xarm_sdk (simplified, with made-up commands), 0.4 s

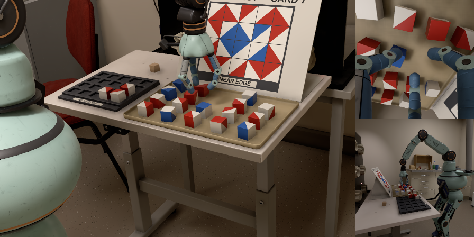R 481 -125 798, 0 0 -100, 97 -23 0, 45, tips 0 -30 147, 26 15 147, -27 15 147. Base. Camera -538 -780 1312, 72 52 -45, 55 -83 -9
arm.set_servo_cartesian([480.8, -124.5, 798.2, -179.8, 0.0, 76.5])
arm.set_gripper_position(268)
arm.move_thumb(0.0, -30.0, 147.1)
arm.move_index(26.5, 15.0, 146.8)
arm.move_middle(-26.7, 15.4, 146.9)
base.move(0.0, 0.0, 0.0)

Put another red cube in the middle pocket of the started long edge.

arm.set_servo_cartesian([500.2, -217.9, 784.5, -180.3, 0.1, 60.1])
arm.set_gripper_position(269)
arm.move_thumb(0.0, -29.3, 147.0)
arm.move_index(25.9, 14.7, 146.7)
arm.move_middle(-26.2, 15.4, 146.8)
base.move(-0.2, 0.1, 0.0)
